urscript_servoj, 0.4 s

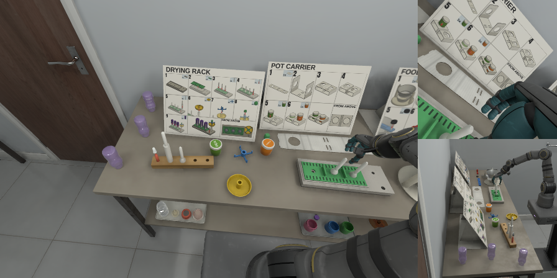R joints 87 20 48 108 12 28 -45, 430 -277 151, 0 0 -100, 98 -18 0, 40, tips 13 13 105, 17 65 106, 3 66 105. Torso joints 531. Base. Head 5 50. Camera 16 165 679, 64 6 -77, 9 -100 0
servoj([1.5212, 0.3505, 0.8293, 1.8850, 0.2148, 0.4824, -0.7809])
rq_move(130)
set_thumb([0.013, 0.013, 0.105])
set_index([0.017, 0.065, 0.106])
set_middle([0.003, 0.066, 0.105])
set_torso([0.531])
set_base([0.000, 0.000, 0.0000])
set_head([0.0873, 0.8728])

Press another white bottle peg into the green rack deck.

servoj([1.5214, 0.3512, 0.8300, 1.8865, 0.2144, 0.4794, -0.7825])
rq_move(97)
set_thumb([0.013, -0.004, 0.105])
set_index([0.014, 0.083, 0.106])
set_middle([0.004, 0.041, 0.082])
set_base([0.000, 0.000, 0.0006])
set_head([0.0871, 0.8744])
